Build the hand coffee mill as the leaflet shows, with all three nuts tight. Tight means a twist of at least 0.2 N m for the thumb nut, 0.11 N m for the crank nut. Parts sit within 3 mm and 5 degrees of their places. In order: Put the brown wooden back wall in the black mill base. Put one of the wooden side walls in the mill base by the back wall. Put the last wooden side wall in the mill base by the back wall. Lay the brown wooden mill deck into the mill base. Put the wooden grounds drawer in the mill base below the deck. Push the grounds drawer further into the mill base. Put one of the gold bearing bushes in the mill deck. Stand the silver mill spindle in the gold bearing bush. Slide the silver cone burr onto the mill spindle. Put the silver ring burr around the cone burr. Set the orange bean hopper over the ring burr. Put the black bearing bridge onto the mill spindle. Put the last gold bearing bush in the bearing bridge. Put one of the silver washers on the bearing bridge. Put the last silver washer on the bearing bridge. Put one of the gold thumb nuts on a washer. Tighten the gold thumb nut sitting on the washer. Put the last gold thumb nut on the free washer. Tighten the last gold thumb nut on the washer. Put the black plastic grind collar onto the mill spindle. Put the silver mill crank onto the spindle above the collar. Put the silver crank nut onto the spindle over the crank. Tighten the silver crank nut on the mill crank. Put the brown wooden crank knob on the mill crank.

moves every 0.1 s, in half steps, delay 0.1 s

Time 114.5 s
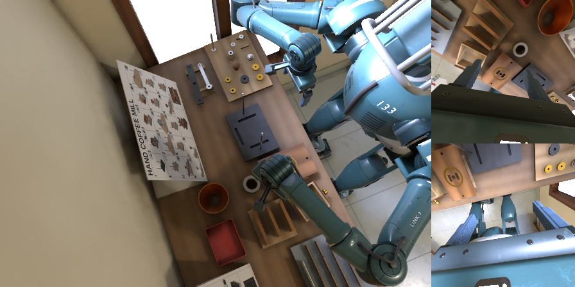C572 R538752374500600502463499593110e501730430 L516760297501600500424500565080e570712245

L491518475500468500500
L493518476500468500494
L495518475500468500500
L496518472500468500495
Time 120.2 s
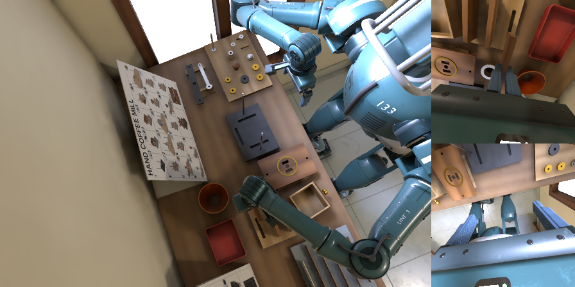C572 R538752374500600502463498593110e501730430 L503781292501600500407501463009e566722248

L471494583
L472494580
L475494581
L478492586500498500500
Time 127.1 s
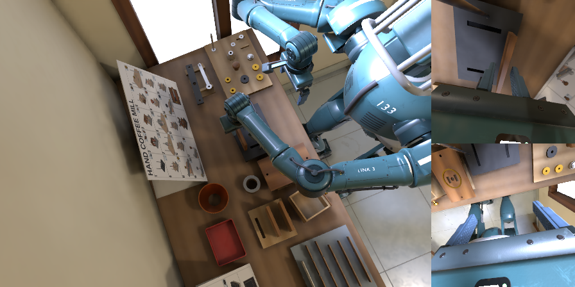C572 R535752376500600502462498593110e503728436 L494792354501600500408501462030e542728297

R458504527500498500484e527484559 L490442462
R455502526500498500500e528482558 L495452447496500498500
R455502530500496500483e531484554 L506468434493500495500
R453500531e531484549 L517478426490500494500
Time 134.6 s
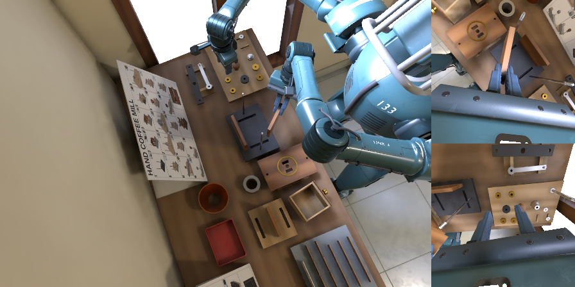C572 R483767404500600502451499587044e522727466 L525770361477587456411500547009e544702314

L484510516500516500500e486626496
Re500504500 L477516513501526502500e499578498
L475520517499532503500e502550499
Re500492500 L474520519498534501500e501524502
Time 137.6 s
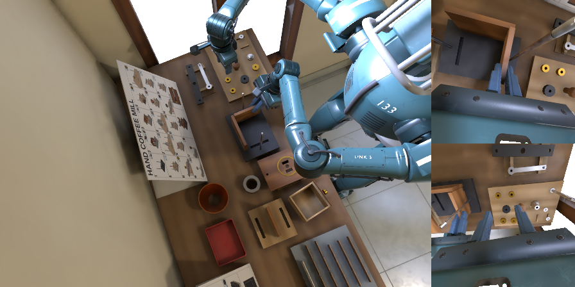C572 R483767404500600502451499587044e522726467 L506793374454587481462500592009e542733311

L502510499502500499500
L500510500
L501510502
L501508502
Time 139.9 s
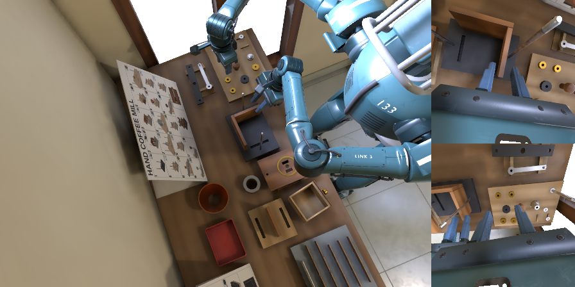C572 R483767404500600502451499587044e522726467 L508788375454587481461499592030e542731311

L527460459500480500500
L533464437499470498500e497476463
L534466427499466498500e498458460
L535466425497464499500e501440458
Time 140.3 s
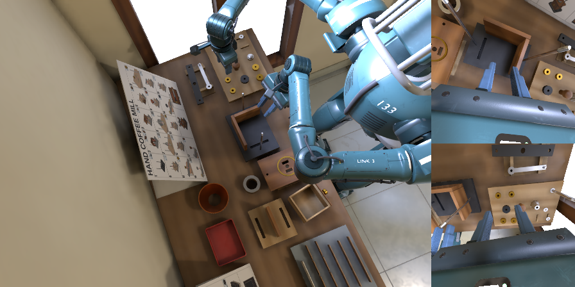C572 R483767404500600502451499587044e522726467 L515780365458587474446500584030e541727306

L536468426498464501500e505434460
L536472426500464500500e508436458
L525482426501464497500e513438458
L514490428499464498500e515438462
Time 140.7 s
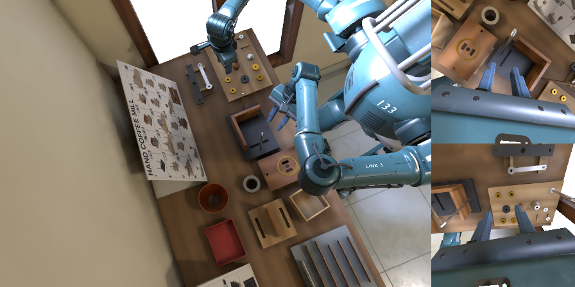C572 R483766404500600501451499587044e522726467 L523773349466587464426499568030e542713296

L509494428499464498500e519442464
L507494427499464498500e520456459
L508494429500466500500
L505494433500466500500
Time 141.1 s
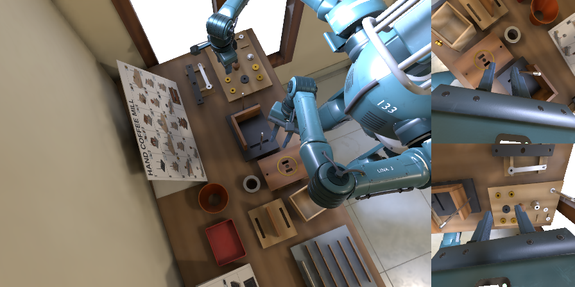C572 R483767404500600502451499587044e522726467 L525772333477587456411500546030e546702288

L503494434499464498500e516488456
L506494434499464498500e523472464
L507494436500466500500e525474463
L504496435500466500500
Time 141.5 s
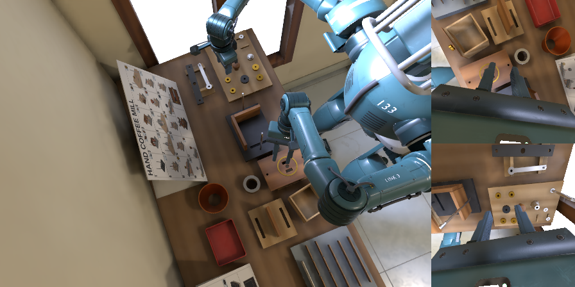C572 R483767404500600502451499587044e522726467 L526770318490587452402500520030e550698278

L501500433500466500500
L494508430500466500505
L484516428500466500500
L474522427500466500500
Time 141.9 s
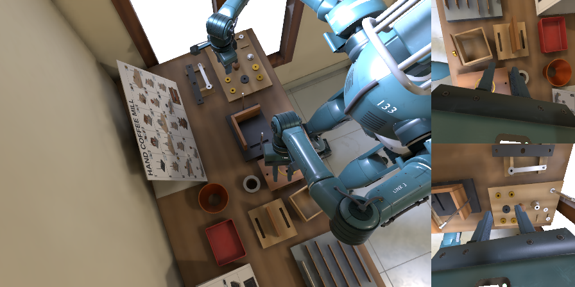C572 R483767404500600501451499587044e522726467 L526771303503587451400500494035e555698268

L473526425497466499500
L476530426497466499500
L479532438500472500500
L480534454501482502500
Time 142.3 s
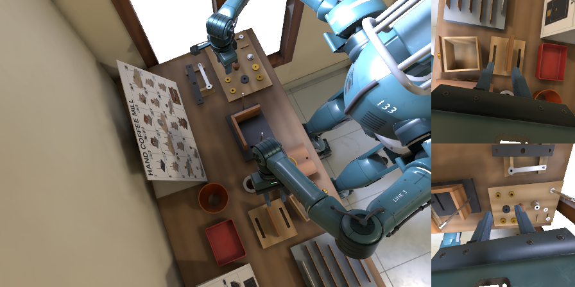C572 R483767404500600501451499587044e522726467 L521777287516587453405501469035e558703261

L486536471500492500503
L492534486
L494526494499500503496
L498518497
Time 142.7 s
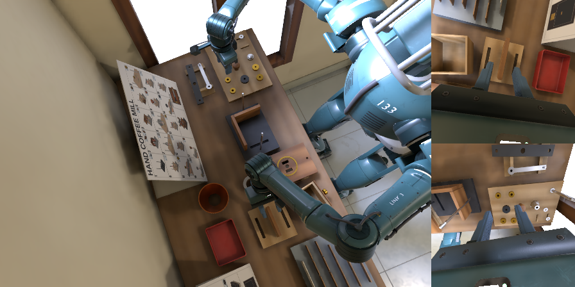C572 R483767404500600502451499587044e522726467 L518784282519587454407501463038e558708259

L499510498500500500500
hold
hold
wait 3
L501504502
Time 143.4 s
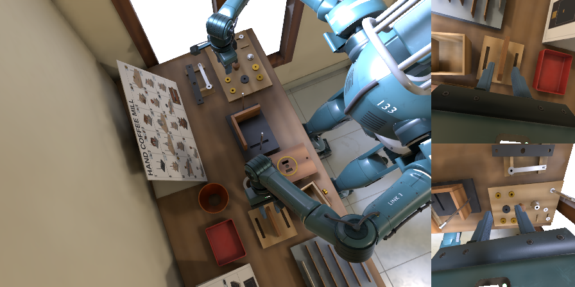C572 R483767404500600502451499587044e522726467 L518786281518587454407500463034e557709259

L501510502500500500497
L501516502500500500507
L500522500500500500504
L500524500
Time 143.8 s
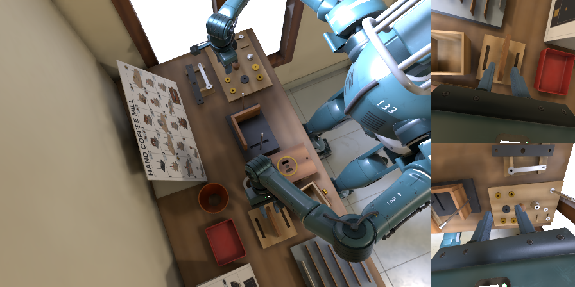C572 R483767404500600502451499587044e522726467 L518789282518587454407500463031e557710260

L499524503500500500497
L499524503
L499524503
L501518502
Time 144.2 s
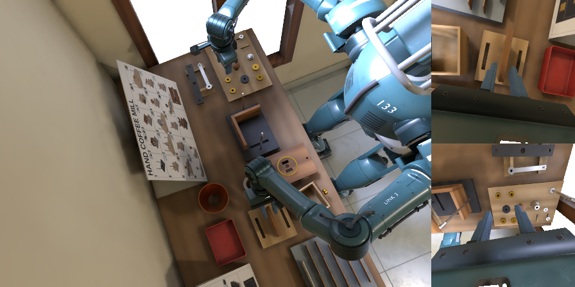C572 R483767404500600502451499587044e522726467 L518794282518587454407500463025e556713260

L501512502
hold
hold
L500500500498500501475
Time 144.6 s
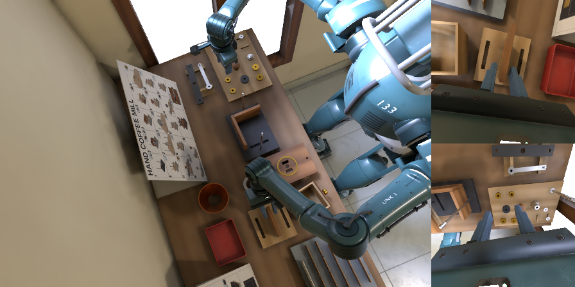C572 R483767404500600502451499587044e522726467 L518796282518587454407500463025e555715261

hold
hold
hold
hold
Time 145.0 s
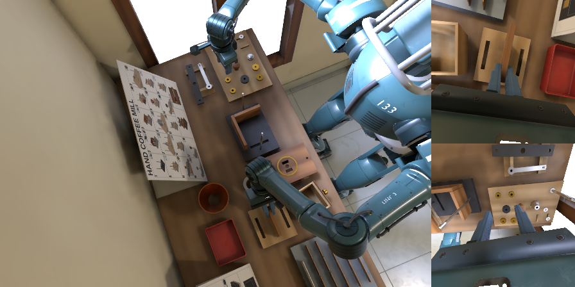C572 R483767404500600502451499587044e522726467 L518797282518587453407500463010e555715261

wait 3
L499494498
L499488498
L500478500
L501468502
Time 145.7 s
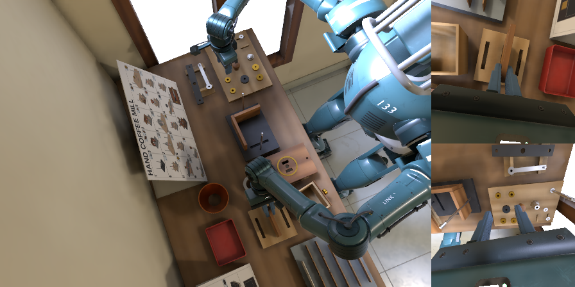C572 R483767404500600502451499587044e522726467 L518795282518587454407500463009e555714261

L505458504e504470500
L511452507
L519446512
L524444518
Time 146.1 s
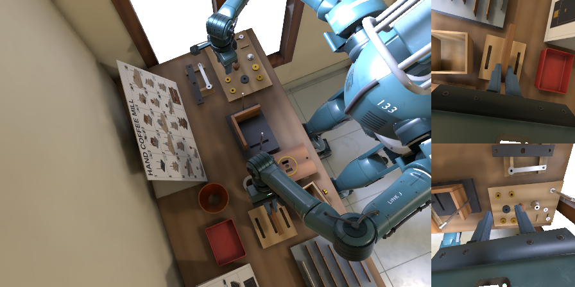C572 R483767404500600502451499587044e522725467 L520785283518587454407499463009e557709260

L527448524501506497500
L527456526501512497500
L524468534499522498500
L520480544500530500500
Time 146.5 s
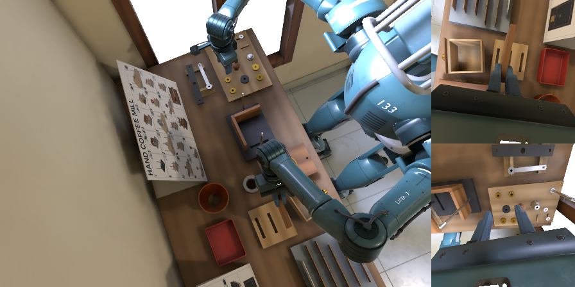C572 R483767404500600502451499587044e522726467 L525775289515587453405500469009e559702259

L518488547500534500500
L519492549500534500500
L520494551500532500500
L523492552500534500500
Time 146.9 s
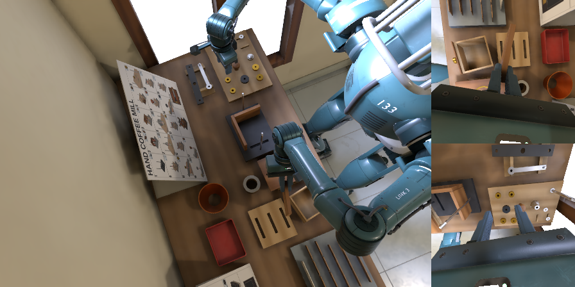C572 R483767404500600502451499587044e522726467 L529772299503587450400500495009e558699263

L522490550501534497500
L522488550501534497500
L522488550500532500500e492482530
L521488548500534500500e491482533
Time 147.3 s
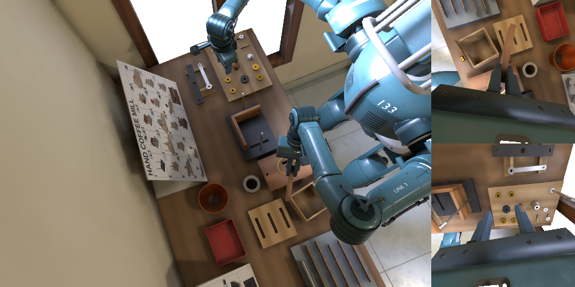C572 R483767404500600502451499587044e522726467 L534770310490587451402501520009e555696268

L514494552500534500500
L506502554500534500500
L500508557502534499500
L497508559502534499500
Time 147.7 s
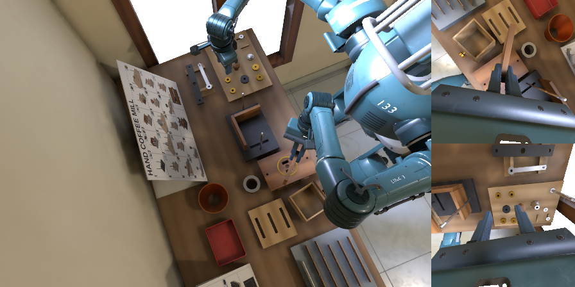C572 R483767404500600502451499587044e522726467 L536769322478587455411501545009e552694276

L496510558500534500500
L497512555500532500500
L498510557500534500500
L498510557500534500500
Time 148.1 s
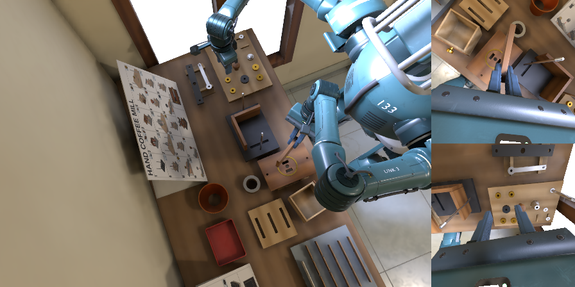C572 R483767404500600502451499587044e522726467 L535772335468587462425501566009e548696285

L498510557500534500500
L498512557500534500500
L494514554501532502500
L487518549501530502500
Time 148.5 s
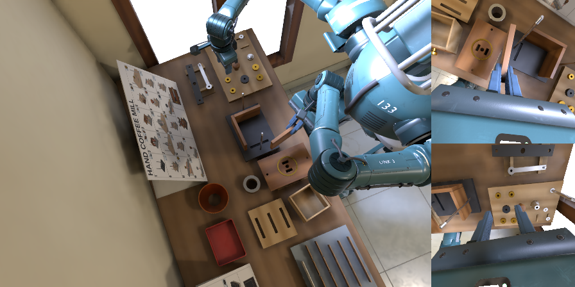C572 R483767404500600502451499587044e522726467 L534774347459587472445501583009e546697294

L474526535500526500500
L465534523500520500500
L462534506500512500500
L464532493500506500500
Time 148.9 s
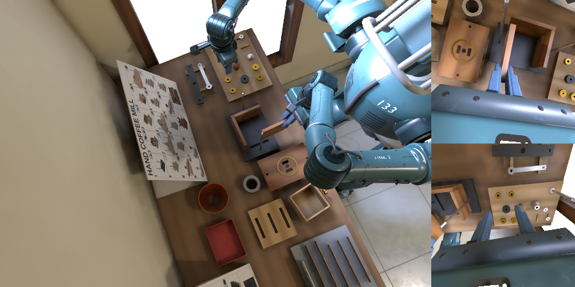C572 R483767404500600502451499587044e522726467 L528780354455587479460501592009e544700299

L469528486
L474526483
L476526482
L477526483
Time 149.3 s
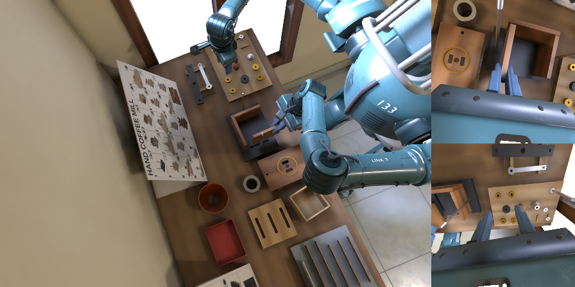C572 R483767404500600502451499587044e522726467 L522787351454587480461501592009e544704296

L481520488
L489512493
L495506496
hold
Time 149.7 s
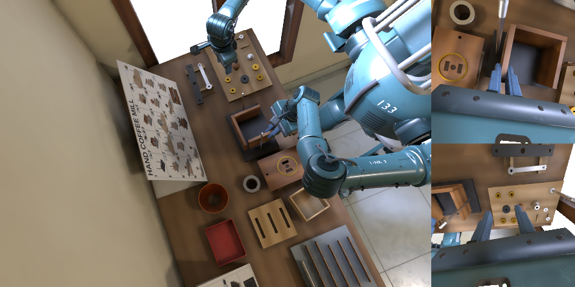C572 R483767404500600502451499587044e522726467 L518790349454587480461501592009e543706294

hold
L500498500
hold
L500500500500502500500
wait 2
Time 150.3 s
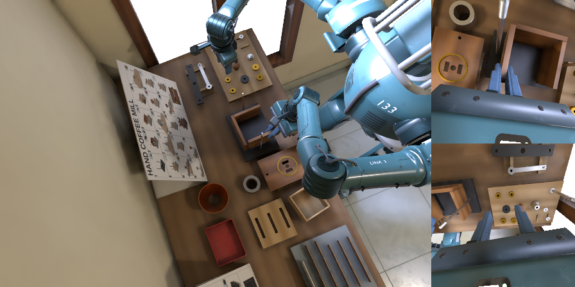C572 R483767404500600502451499587044e522726467 L518791349454587480462501592009e543706294

L497502499501500502500
L493504500
L493506500
L495508499
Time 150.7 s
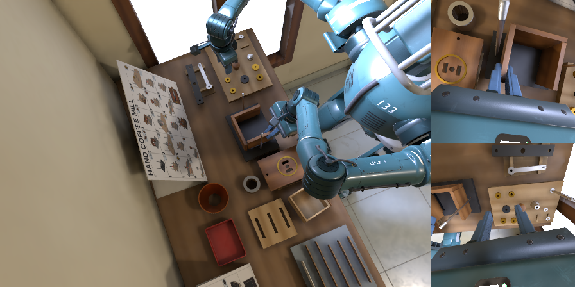C572 R483767404500600502451499587044e522726467 L517791349454586480462500592009e543707294

L497510499
L497510499
L498510501
L500512500
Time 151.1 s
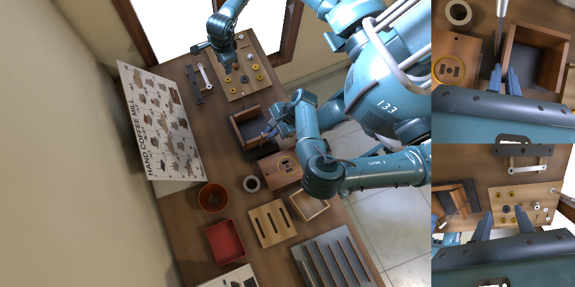C572 R483767404500600502451499587044e522726467 L517793348454586480462501592009e543708294

L499514498
L497510499
L497506499
L496506500501500502500
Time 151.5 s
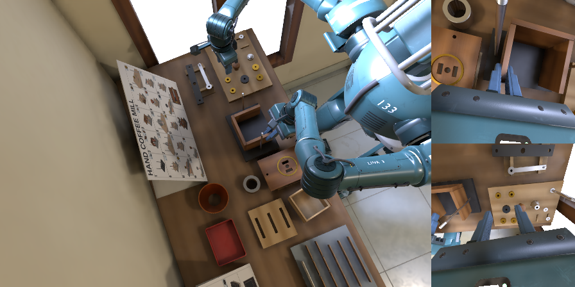C572 R483767404500600502451499587044e522726467 L517795349454587480462501593009e543709295

hold
L500500500500500500500
hold
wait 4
L497500499500500500521
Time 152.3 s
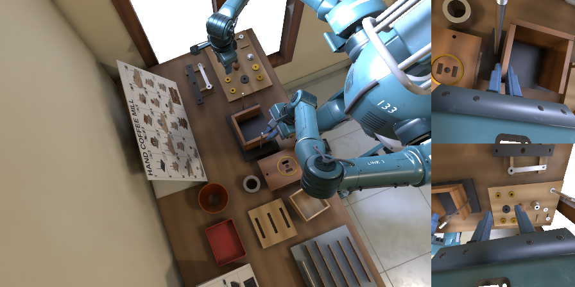C572 R483767404500600502451499587044e522726467 L517795349454587481462501593009e543709295

hold
hold
hold
hold
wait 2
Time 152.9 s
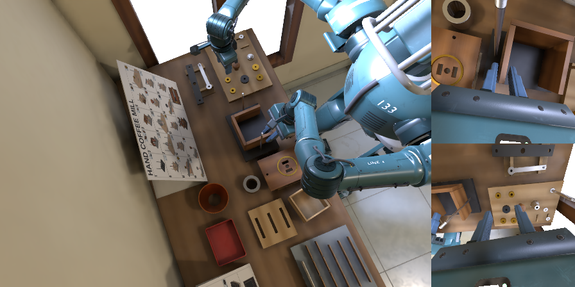C572 R483767404500600502451499587044e522726467 L516795349454587481462501592026e543709294

hold
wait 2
L503494501
L505486501
L509474504
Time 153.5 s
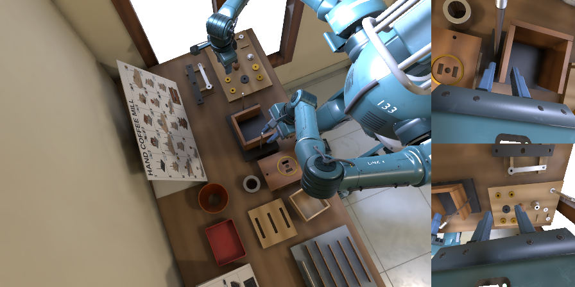C572 R483767404500600502451499587044e522726467 L517794349454587481462500593030e543709294

L515466505500500500505
L517464502502500499500
L521464497503500494507
L529472481505502485500
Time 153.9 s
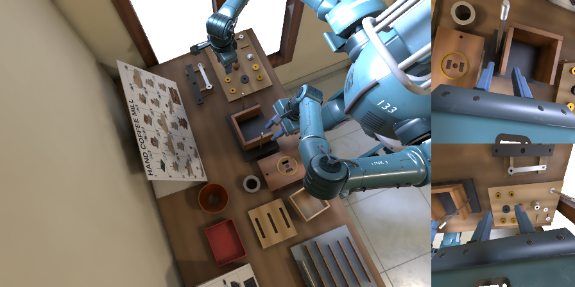C572 R483767404500600501451499587044e522726467 L520787349454587481462500593040e544705293

L535482464509502476511
L535492452512502472500
L533502449512502472514
L528512447512500472500
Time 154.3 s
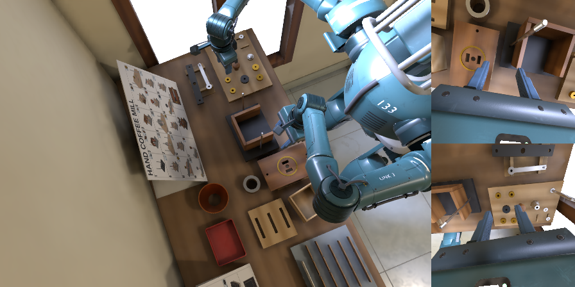C572 R483767404500600501451499587044e522726467 L528784341470595489464499593058e548702280

L520520447511500471515
L515526445511500471500
L511528447510500473508
L511532459506500478500
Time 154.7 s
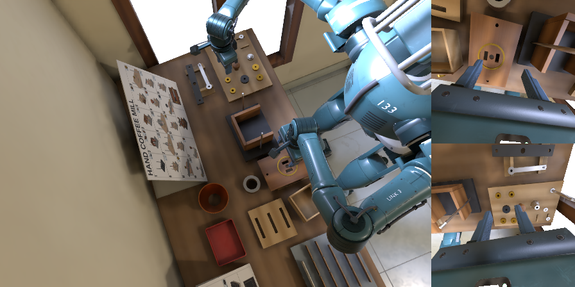C572 R483767404500600501451499587044e522726467 L532788329491600497464499593081e555707264

L510534473505500485500
L505536485
L501534495
L502526499
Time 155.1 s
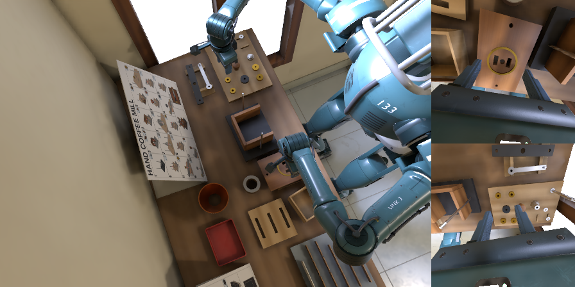C572 R483767404500600502451499587044e522726467 L534796324500600501464499593082e558713257

L502518499499500498500
hold
L499502498
hold
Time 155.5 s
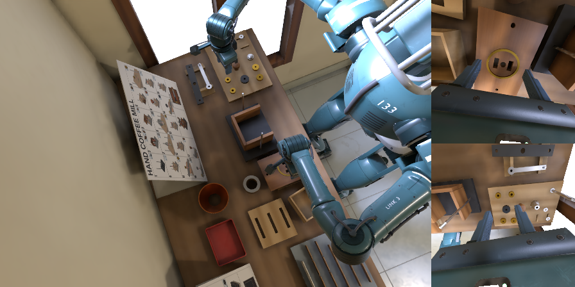C572 R483767404500600502451499587044e522726467 L534799324501600501464500593082e558716258

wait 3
L499502503500500500503
L499506503
L501510502498500501496
L502510499
